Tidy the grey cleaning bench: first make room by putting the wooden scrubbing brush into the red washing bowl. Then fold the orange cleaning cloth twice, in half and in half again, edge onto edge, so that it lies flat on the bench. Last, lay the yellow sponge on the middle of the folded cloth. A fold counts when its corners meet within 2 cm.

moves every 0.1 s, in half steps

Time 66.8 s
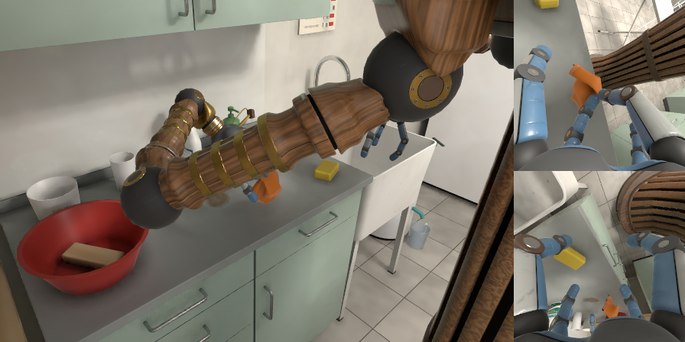C529 R594627518477597494452484414135t500423679i578500679m500577679r423500679e710537544 L505629475568572484569430482000t500510676i616500677m506493674r384500677e455586381

L547496457499538503500e479454525
L548498454501536502500e482460525
L547498457501536502500e484460529
L547496457500536500500e483452536
L546496455498536501500
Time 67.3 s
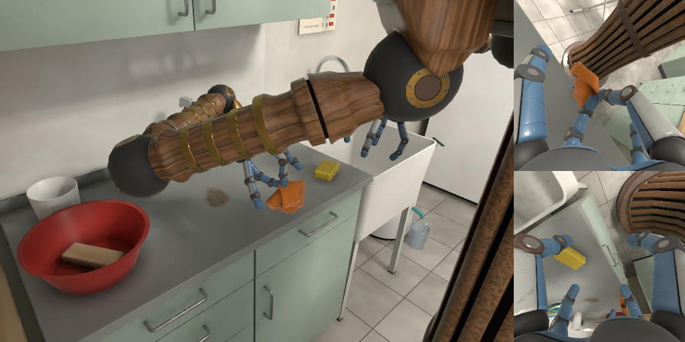C529 R594627518477597494452484414135t500423679i578500679m500577679r423500679e710537544 L518629462557573462560432458000t500510676i616500677m506493674r384500677e450574387

L544502459499536503500e496478540
L541508462501536502500e493462547
L535520468501530502500e496472540
L527534474500520500500e507502526
L517548482500510500500
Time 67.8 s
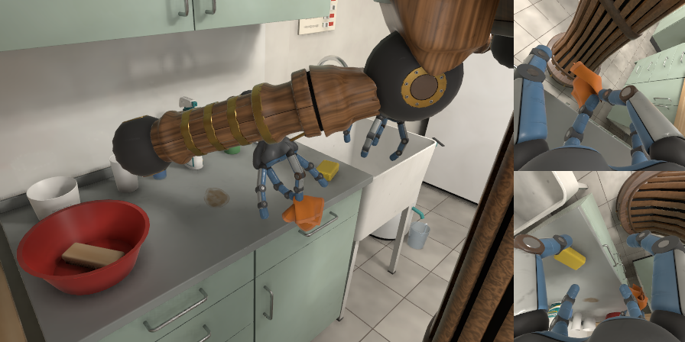C529 R595627518477597494452484414135t500423679i578500679m500577679r423500679e710537544 L527635453543574449548433444000t500510676i616500677m506493674r384500677e450569396

L510558488
L503562494
L500562496
L498554496
L499540498
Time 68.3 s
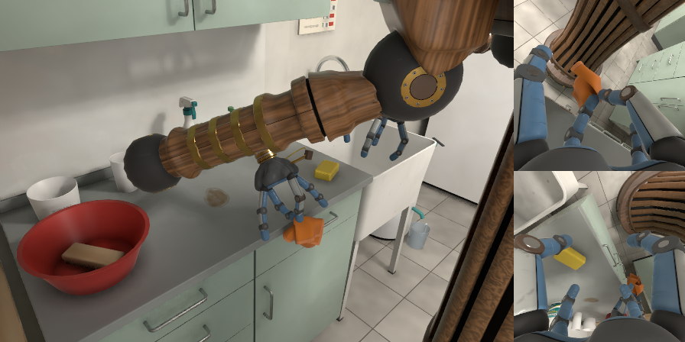C529 R594627518477597494452484414135t500423679i578500679m500577679r423500679e710537544 L528651452543574448548433444000t500510676i616500677m507493674r384500677e453577396

L501522497
L501506497
hold
hold
hold
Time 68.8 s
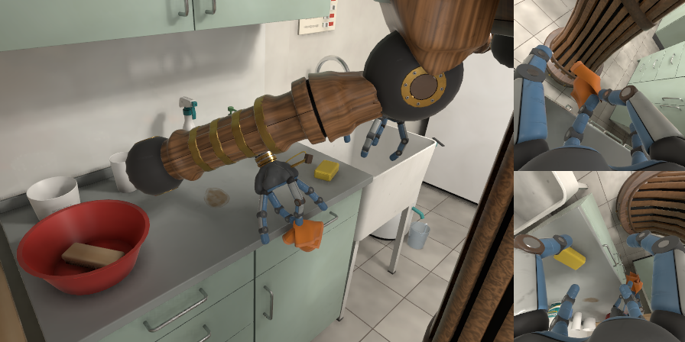C529 R595627518477597494452484414135t500423679i578500679m500577679r423500679e710537544 L528653452543574449548433443000t500510676i616500677m507493674r384500677e454579396

hold
hold
hold
hold
hold
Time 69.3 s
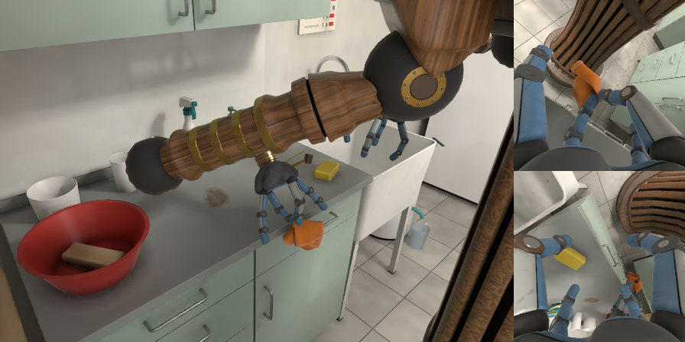C529 R594627518477597494452484414135t500423679i578500679m500577679r423500679e710537544 L528653452543574449548433443000t500510676i616500677m507493674r384500677e454579396

hold
hold
hold
hold
hold
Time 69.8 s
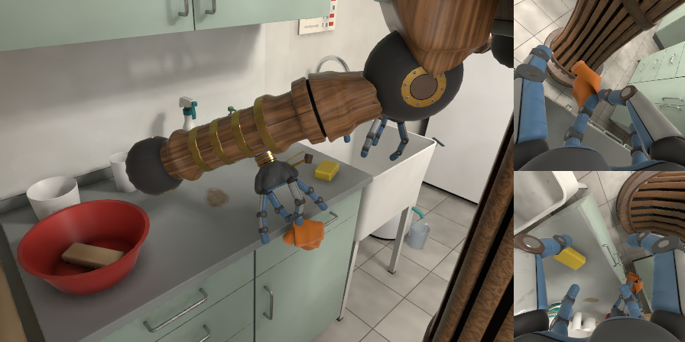C529 R594627518477597494452484414135t500423679i578500679m500577679r423500679e710537544 L528653452543574449548433443000t500510676i616500677m507493674r384500677e454579396

hold
hold
hold
hold
hold
hold
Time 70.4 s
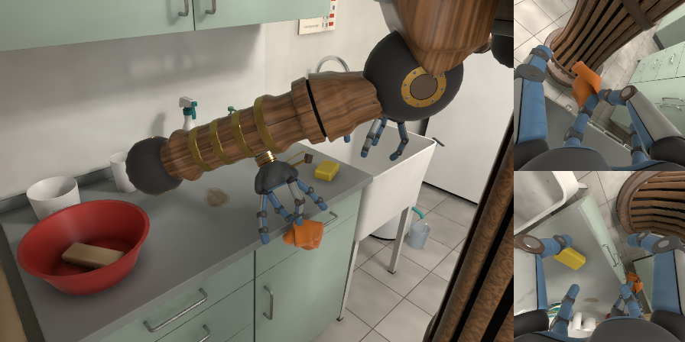C529 R594627518477597494452484414135t500423679i578500679m500577679r423500679e710537544 L528653452543574449548433443000t500510676i616500677m507493674r384500677e454579396

hold
hold
hold
hold
hold
hold
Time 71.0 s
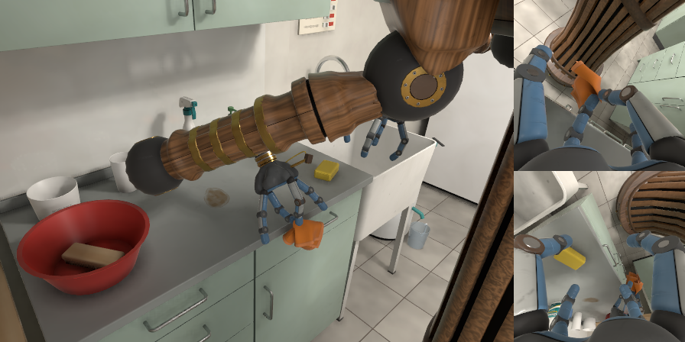C529 R594627518477597494452484414135t500423679i578500679m500577679r423500679e710537544 L528653452543574449548433443000t500510676i616500677m507493674r384500677e454579396

hold
hold
hold
hold
hold
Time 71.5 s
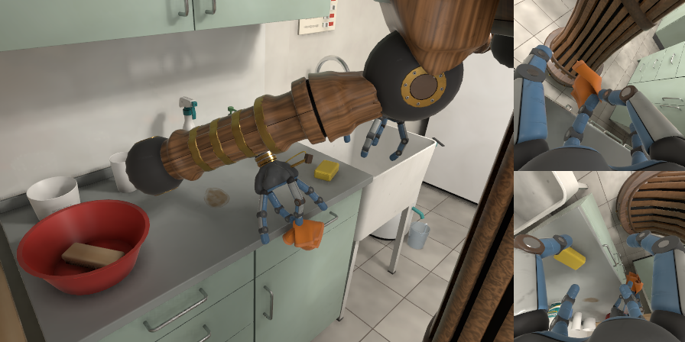C529 R594627518477597494452484414135t500423679i578500679m500577679r423500679e710537544 L528653452543574449548433443000t500510676i616500677m507493674r384500677e454579396

hold
hold
hold
hold
hold
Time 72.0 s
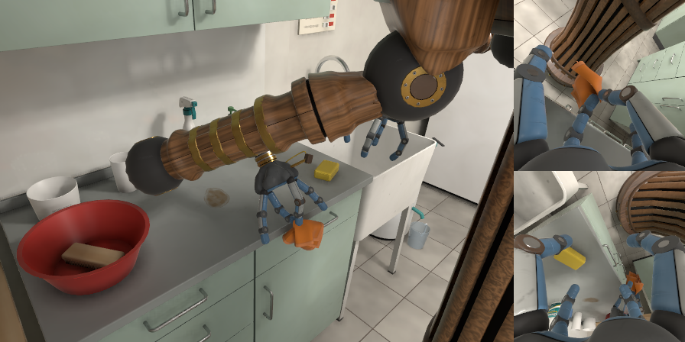C529 R594627518477597494452484414135t500423679i578500679m500577679r423500679e710537544 L528653452543574449548433443000t500510676i616500677m507493674r384500677e454579396

hold
hold
hold
hold
hold
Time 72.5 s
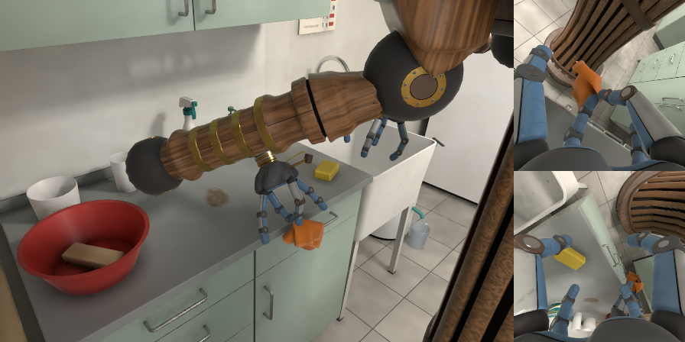C529 R594627518477597494452484414135t500423679i578500679m500577679r423500679e710537544 L528653452543574449548433443000t500510676i616500677m507493674r384500677e454579396

hold
hold
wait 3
L489506510e500496513
L478512523e503496523
L473514530e504498525
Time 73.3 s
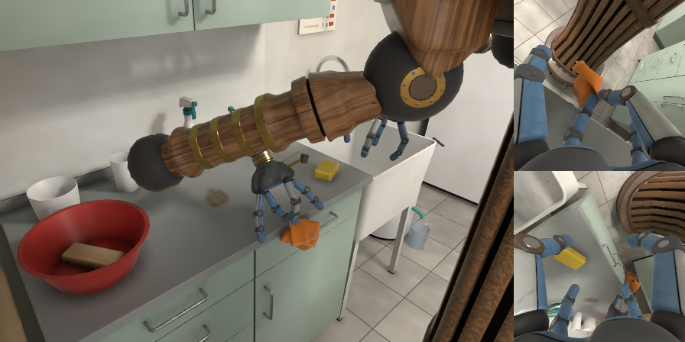C529 R595627518477597494452484414135t500423679i578500679m500577679r423500679e710537544 L525655456543574449548433444000t500510676i616500677m508493674r384500677e454578398

L472512533
L471510531
L471508531
L471506531
L471502531
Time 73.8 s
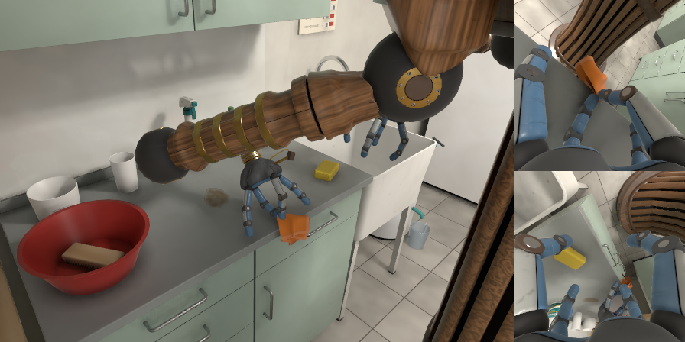C529 R595627518477597494452484414135t500423679i578500679m500577679r423500679e710537544 L516658466543574448548433444000t500510676i616500677m508493674r384500677e456578405

L471502531
L470502534e506488533
L470500534e506486533
L469498532e508490532
L469500532e510492531
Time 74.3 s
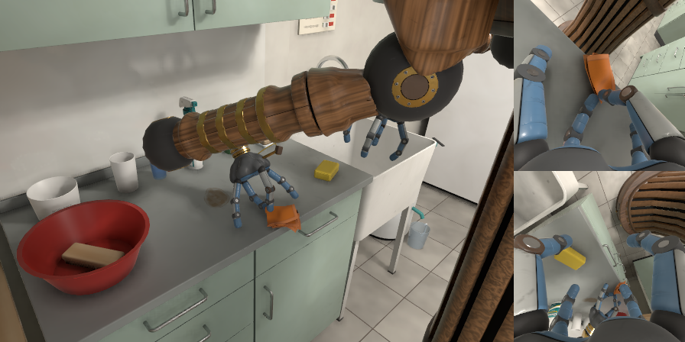C529 R594627518477597494452484414135t500423679i578500679m500577679r423500679e710537544 L508658476543574448548433444000t500510676i616500677m508493674r384500677e457576413

L469500532
L471498531
L471498531
L472500533
L470500534
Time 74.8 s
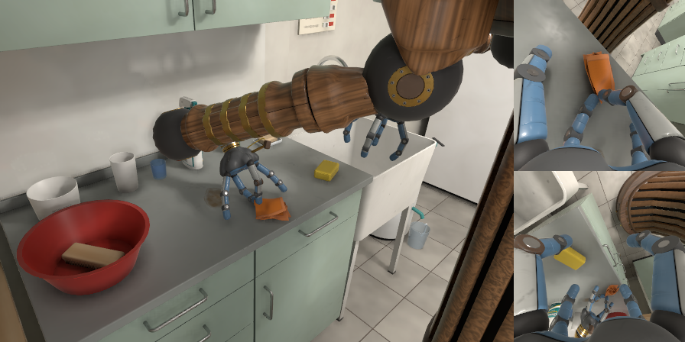C529 R594627518477597494452484414135t500423679i578500679m500577679r423500679e710537544 L500658486543574449548433444000t500510676i616500677m508493674r384500677e460574422

L471500531e516488539
L471500531e517486541
L473498530
L478498523
L488498511
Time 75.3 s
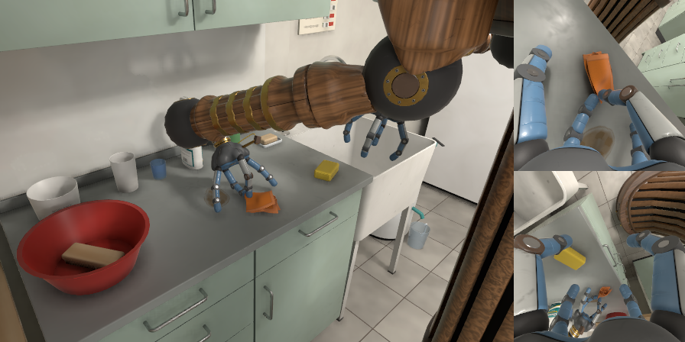C529 R595627518477597494452484414135t500423679i578500679m500577679r423500679e710537544 L493658494543574449548433444000t500510676i616500677m508493674r384500677e465572431

L496498502
hold
hold
Rt500498501i503500500m500502500r496500500
Rt500490502i521500500m500510501r478500500
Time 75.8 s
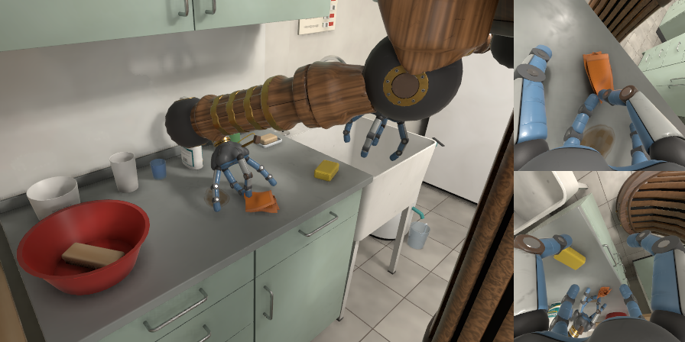C529 R595627518477597494452484414137t500421679i579500679m500578679r421500679e710537544 L492658495543574449548433443000t500510676i616500677m508493674r384500677e465571431

Rt500483502i541500495m500521501r459500495
Rt500475500i550500487m500523500r450500487
Rt500479498i542500483m500522498r458500483
Rt500487498i528500484r473500485
Ri515500490
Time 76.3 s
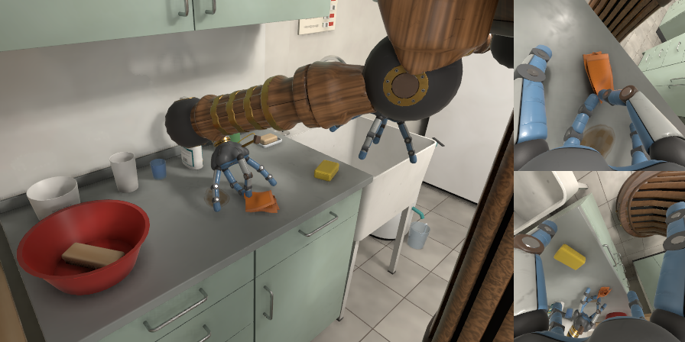C529 R595627518477597494452484414195t500392679i640500662m500608679r361500663e710537544 L492658495543574449548433443000t500510676i616500677m508493674r384500677e465571431

Rt500497500i508500493r491500493
hold
R495498498t500508500i502500498m500495500 L502492495
R485498501498500501500t500513500m500489500 L504472491499496498500
R475500504494500501500m500487500 L507454487498492496500
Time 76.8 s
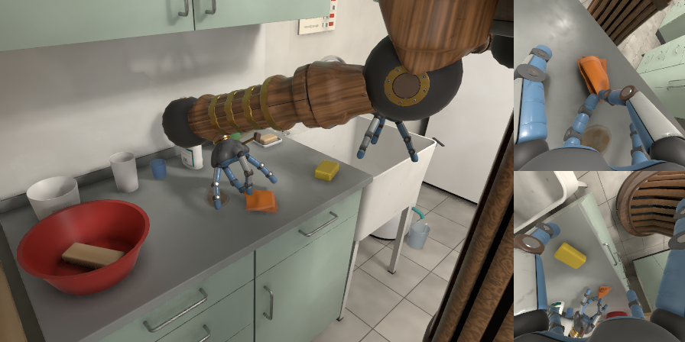C529 R592627519477597493452482414180t500401679i646500657m500601679r353500657e709537545 L493654494545574449549432445000t500510676i616500677m508493674r384500677e464571430

R463500508490502503500t500508499m500488500 L509442484495492496500e480468483
R452500512488504504500t500505500m500488500 L509442484495488496500e476454488
R445500516488504504500t500505500m500488500 L509450486497480495500e476470476
R441500517486504503500t500506500m500488500 L506462486497474495500e479494464
R439500517484504504500t500507500m500488500 L504472486499468494500e479508452
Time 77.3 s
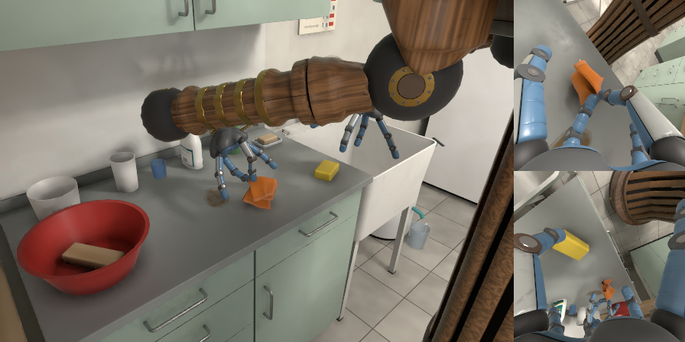C529 R578627523474595481449470419152t500410679i646500657m500582679r354500657e699542551 L496641491555571456555429456000t500510676i616500677m508493674r384500677e456563421

R437502518487504505500t500508500m500488500 L503480489501464493500e480512445
R437500518487502505500t500508500m500488500 L503484489501462493500
R439500517485504506500t500508500m500488500 L505486488499462494500
R440502518487504505500t500508500m500488500 L505488488499464494500
R440502518487504505500t500509500m500488500 L503488489502464495500
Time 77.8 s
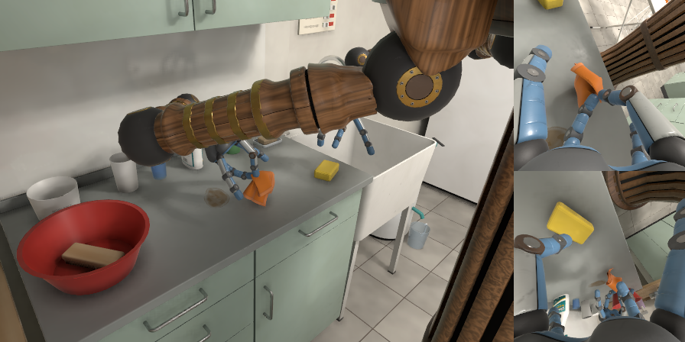C529 R560628529470590469448457426122t500423679i646500657m500564679r354500657e686550555 L498637489570568479564427477000t500510676i616500677m508493674r384500677e451567403

R440500518487504505500t500509500m500488500e450528513 L503488489502462495500e495532430
R439500517487504505500t500510500m500488500e449530511 L504488491501462493500
R438502515485504506500t500511500m500488500e448532509 L504490491501464493500
R442506510485504506500t500512500m500488500 L503490489502464495500
R448510505486504507500t500512500m500488500 L506488490500464496500
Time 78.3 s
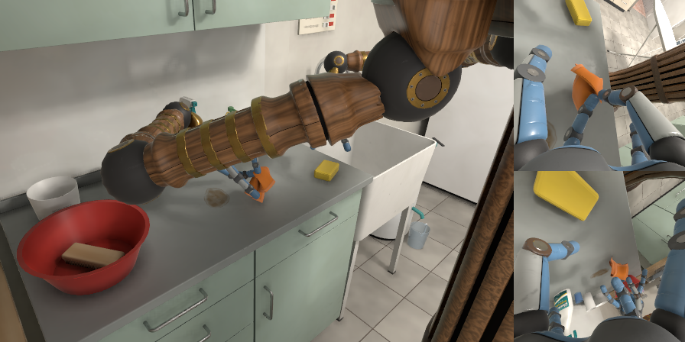C529 R542629533465583457448444435087t500440679i646500657m500546679r354500657e672558558 L499634488576564506565424500000t500510676i616500677m508493674r384500677e449574382

R455512497483504511500t500512500m500495500 L508488489500464496500
R466514491482502514500t500513500m500495500 L508488489502464495500
R476514488483502516500t500513500 L506488490502462495500
R478514484485502515500t500502499m500496499e494554480 L509488491502464495500e514512432
R479516482483502516500t500507497i496500504m500487495r503500503e491552480 L509488491502464495500
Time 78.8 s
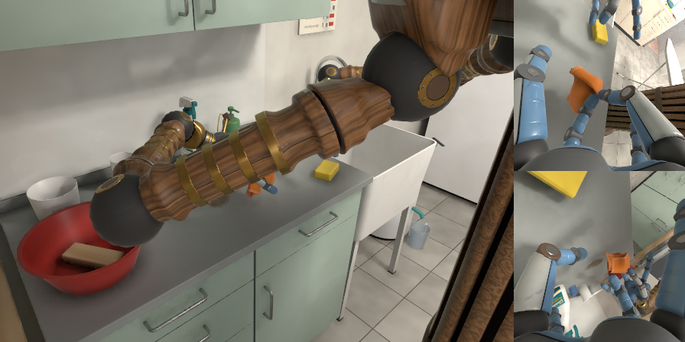C529 R533632529455570445455428446064t500455679i646500657m500539678r354500657e669573554 L501631487572561533557421522000t500510676i616500677m508493674r384500677e452578361

R479518482483500516500t500504500i500500501m499500500r501500500 L506490490500464496500
R479520482483500516500t500506499i498500502m500495499r501500501 L507490492500464496500
R480520479483500516500t500509497i496500503m500490496r504500504 L509488491503464496500
R483518480484502513500t500500501i501500499m500504502r499500499 L509488491503464496500
R486512482488502511500i504500496m500508503 L509488491500464496500
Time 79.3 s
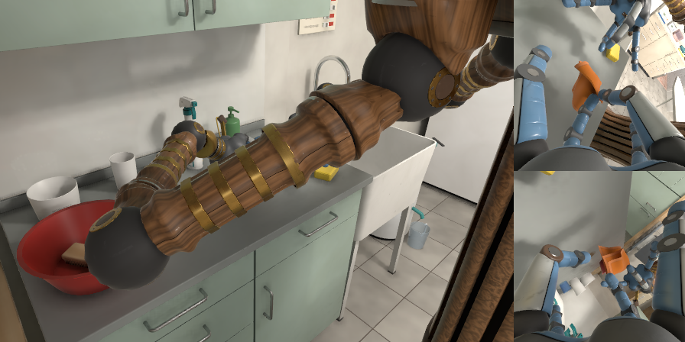C529 R527637524446553435466415459050t500463677i641500662m500532677r357500660e666589546 L502628486558558557542419540000t500510676i616500677m508493673r384500677e458580343

R492508489493500508500i505500496 L507490492500468496500
R497504495497500504500i505500496 L504494495
R499500498i504500496
Ri502500498
Ri502500498
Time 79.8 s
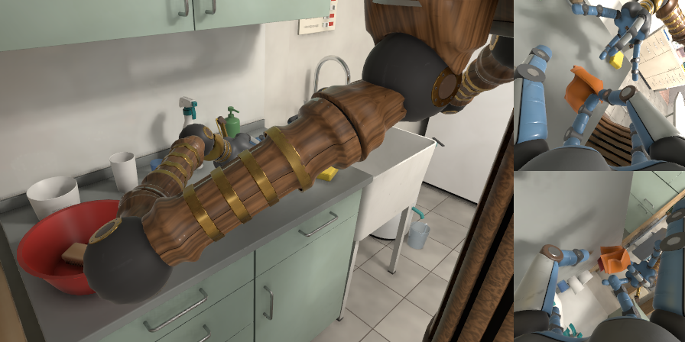C529 R526638523445550433468414461060t500460679i643500660m500540679r354500658e666593544 L502627485553557563537418544000t500510676i616500677m508493673r384500677e460580337

Ri504500497
hold
R504496498i502500498 L504496498
hold
L503498501
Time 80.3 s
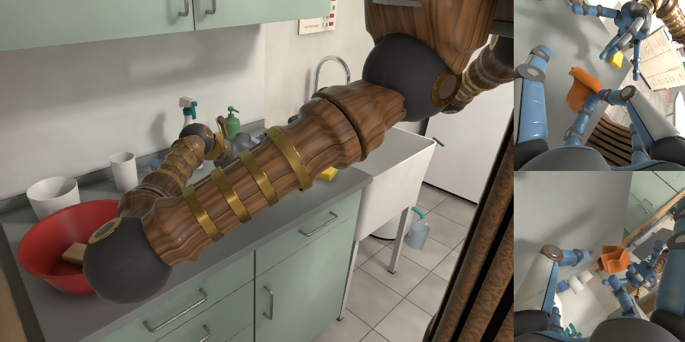C529 R526638523445550434468414461060t500460679i646500657m500540679r354500658e666593544 L502627485553557563537418544000t500510676i616500677m508493673r384500677e460580337

hold
hold
hold
hold
hold
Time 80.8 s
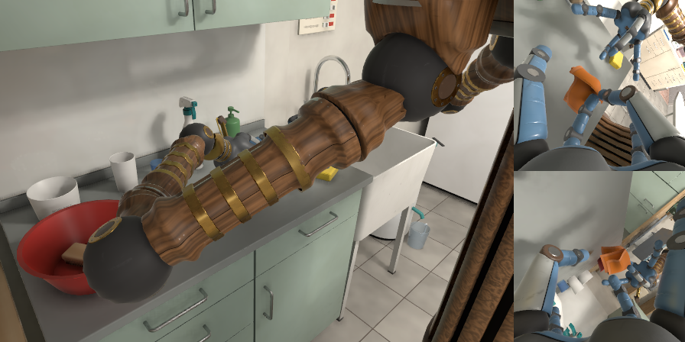C529 R526638523445550434468414461060t500460679i646500657m500540679r354500658e666593544 L502627485553557563537418544000t500510676i616500677m508493673r384500677e459580337

hold
hold
hold
hold
hold
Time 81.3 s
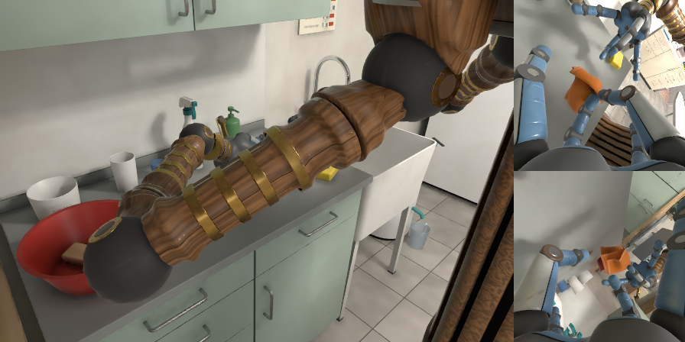C529 R526638523445550434468414461060t500460679i646500657m500540679r354500658e666593544 L502627485553557563537418544000t500510676i616500677m508493673r384500677e459580337

hold
hold
hold
hold
hold
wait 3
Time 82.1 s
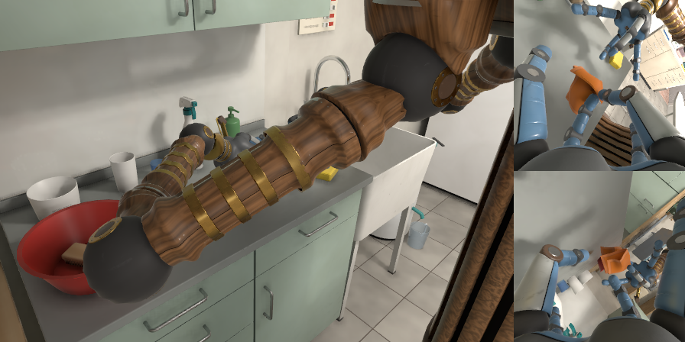C529 R526638523445550434468414461060t500460679i646500657m500540679r354500658e666593544 L502627485553557563537418544000t500510676i616500677m508493673r384500677e459580337

hold
hold
hold
hold
hold
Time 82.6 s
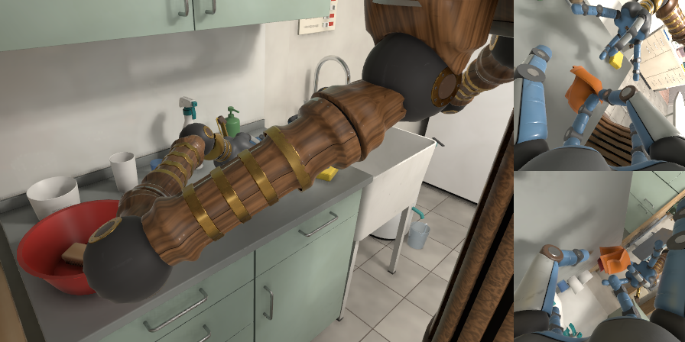C529 R526638523445550434468414461060t500460679i646500657m500540679r354500658e666593544 L502627485553557563537418544000t500510676i616500677m508493673r384500677e459580337

hold
hold
hold
hold
hold
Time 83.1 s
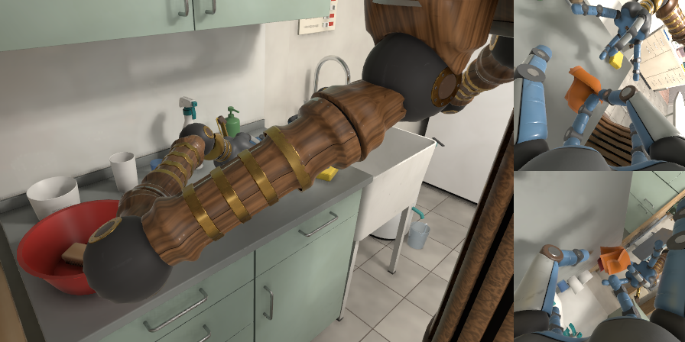C529 R526638523445550434468414461060t500460679i646500657m500540679r354500658e666593544 L502627485553557563537418544000t500510676i616500677m508493673r384500677e459580337

hold
hold
hold
hold
hold
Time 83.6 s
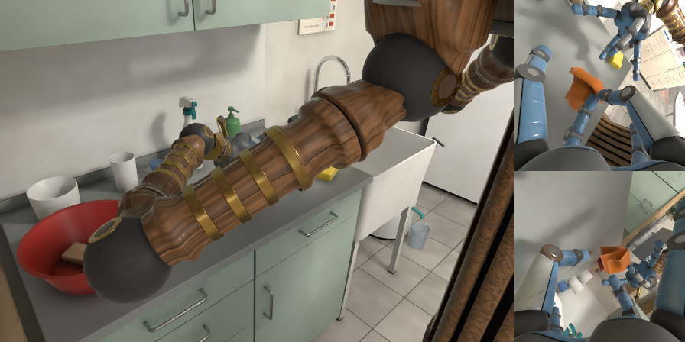C529 R526638523445550434468414461060t500460679i646500657m500540679r354500658e666593544 L502627485553557563537418544000t500510676i616500677m508493673r384500677e459580337

hold
hold
hold
hold
hold
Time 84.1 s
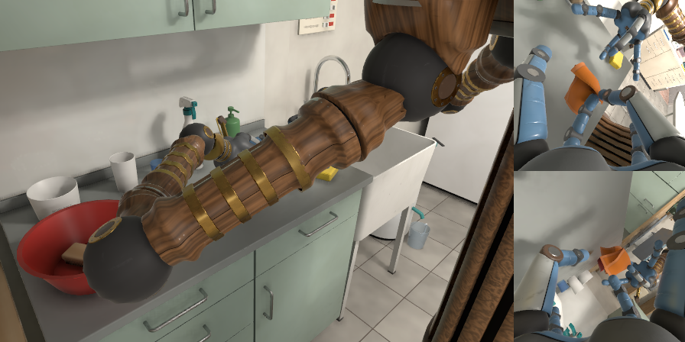C529 R526638523445550434468414461060t500460679i646500657m500540679r354500658e666593544 L502627485553557563537418544000t500510676i616500677m508493673r384500677e459580337

hold
hold
hold
hold
hold
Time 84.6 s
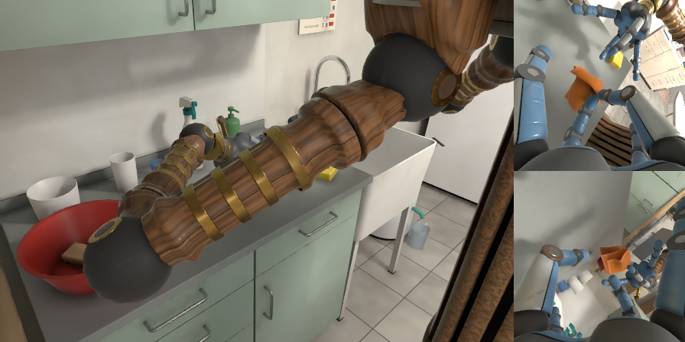C529 R526638523445550434468414461060t500460679i646500657m500540679r354500658e666593544 L502627485553557563537418544000t500510676i616500677m508493673r384500677e459580337

hold
hold
hold
hold
hold
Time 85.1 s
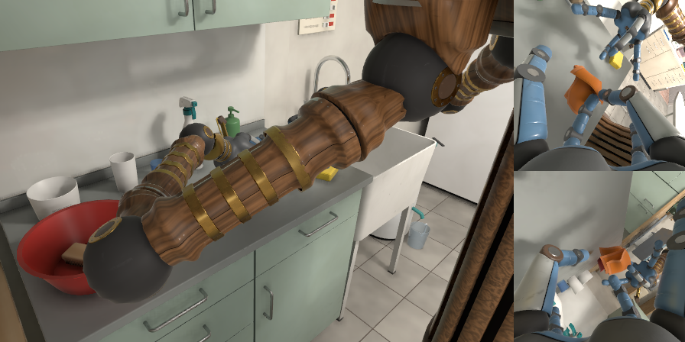C529 R526638523445550434468414461060t500460679i646500657m500540679r354500658e666593544 L502627485553557563537418544000t500510676i616500677m508493673r384500677e459580337

hold
hold
hold
hold
hold
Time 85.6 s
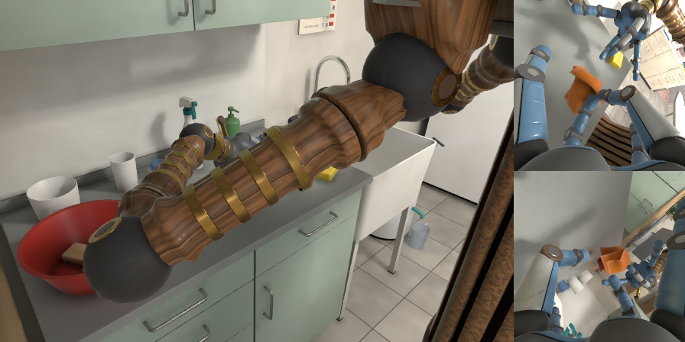C529 R526638523445550434468414461060t500460679i646500657m500540679r354500658e666593544 L502627485553557563537418544000t500510676i616500677m508493673r384500677e459580337

hold
hold
hold
hold
hold
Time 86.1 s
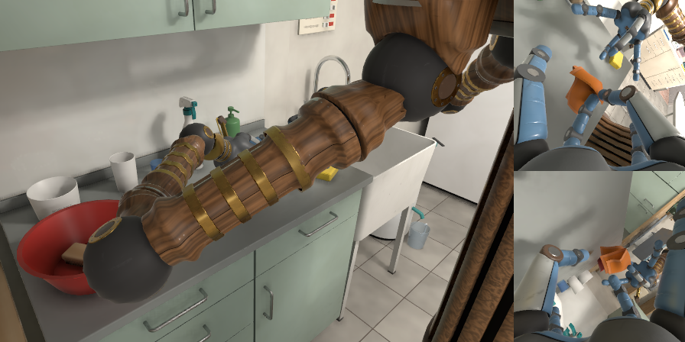C529 R526638523445550434468414461060t500460679i646500657m500540679r354500658e666593544 L502627485553557563537418544000t500510676i616500677m508493673r384500677e459580337

hold
hold
hold
hold
hold
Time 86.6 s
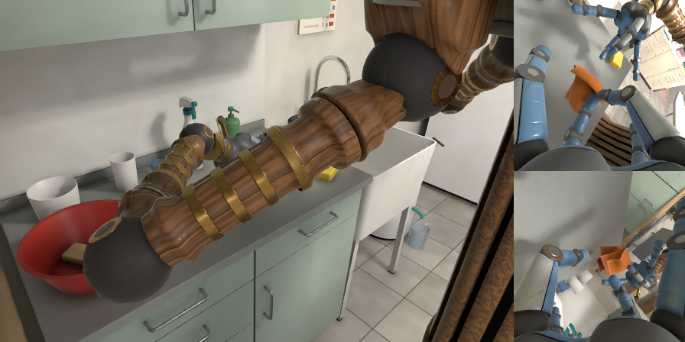C529 R526638523445550434468414461060t500460679i646500657m500540679r354500658e666593544 L502627485553557563537418544000t500510676i616500677m508493673r384500677e459580337

hold
hold
hold
hold
hold
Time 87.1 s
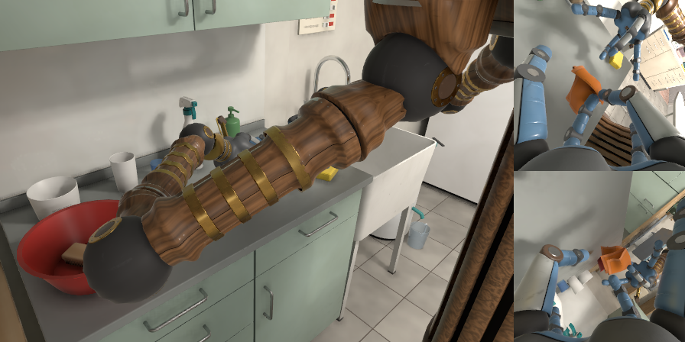C529 R526638523445550434468414461060t500460679i646500657m500540679r354500658e666593544 L502627485553557563537418544000t500510676i616500677m508493673r384500677e459580337

hold
hold
hold
hold
hold
